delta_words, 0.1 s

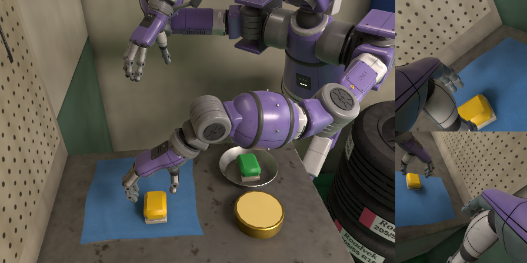R -120 407 789, 0 100 0, -62 0 -78, 96, tips 15 -12 123, 21 106 124, 4 106 125, -13 107 122. L -98 550 498, -7 100 -4, 99 7 8, 66, tips 15 -6 124, 21 -87 126, 4 -87 125, -12 -88 122. Camera 1484, 0 62 79, 100 0 0

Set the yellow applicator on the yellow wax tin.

R right 0 L down 18 near 1 ccw 1 tipleft 1 close 1t500500500i500501500m500500500r500500500
